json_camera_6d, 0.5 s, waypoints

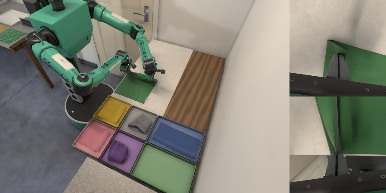R -128 -205 1363, 14 34 93, -40 88 -27, 3. L 57 -134 1303, 14 34 93, -40 88 -27, 2. Base. Camera 1013, 0 -61 -79
{"right": {"position": [-0.128, -0.205, 1.363], "rotation": [0.908, 0.332, -0.256, -0.397, 0.878, -0.268], "gripper": 0.003}, "left": {"position": [0.057, -0.134, 1.303], "rotation": [0.907, 0.333, -0.258, -0.398, 0.878, -0.266], "gripper": 0.002}, "base": [0.000, 0.000, 0.000]}

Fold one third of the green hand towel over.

{"right": {"position": [-0.135, -0.189, 1.363], "rotation": [0.908, 0.331, -0.256, -0.379, 0.910, -0.168], "gripper": 0.000}, "left": {"position": [0.050, -0.113, 1.301], "rotation": [0.907, 0.332, -0.259, -0.382, 0.908, -0.174], "gripper": 0.000}, "base": [0.000, 0.000, 0.000]}
